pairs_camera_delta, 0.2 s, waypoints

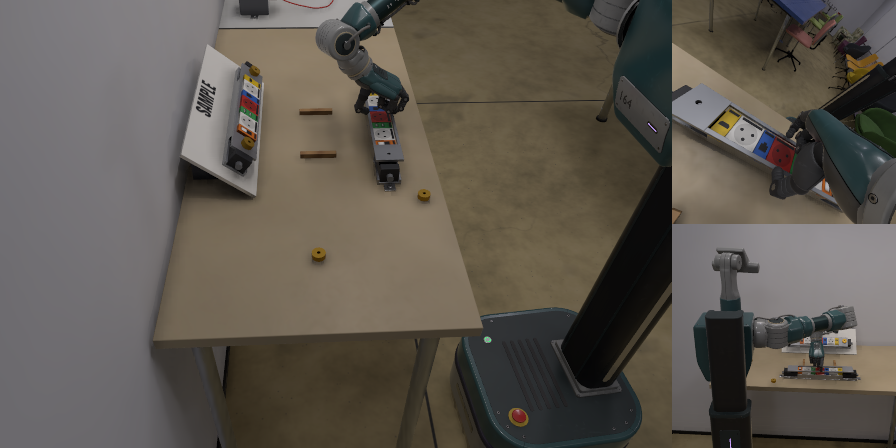R 101 -252 1242, -2 65 76, 100 -4 6, 33, tips 16 14 111, 15 79 112, 7 45 63, -10 43 57, -22 42 52. Base. Camera 744, 2 -71 -70

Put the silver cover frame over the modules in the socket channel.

position x=+1 y=+1 z=+2 grip=-15 thumb thumb_x=+1 thumb_y=+18 thumb_z=-4 index index_x=+2 index_y=-18 index_z=-5 middle middle_x=+0 middle_y=+0 middle_z=+0 ring ring_x=+0 ring_y=+0 ring_z=-1 little little_x=+0 little_y=+0 little_z=+0 | base forward=+0 left=+0 turn_left=+0.0
